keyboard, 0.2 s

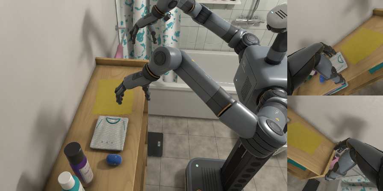R 1 535 901, 0 100 0, -100 0 9, 87, tips 17 -5 124, 28 97 125, 6 99 125, -17 98 121. L -37 574 560, -1 100 -1, 100 1 -8, 86, tips 17 5 124, 28 -97 125, 6 -99 125, -17 -98 121. Camera 724, 0 71 70, 100 0 0

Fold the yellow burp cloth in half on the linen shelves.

R> a18 f15 s10 q2 x19 thumb 0 7 0 index -1 -8 0 middle 0 -7 0 ring 1 -8 0 L> a13 f12 w8 x19 thumb 0 -7 1 index -1 8 0 middle 0 8 0 ring 1 8 0
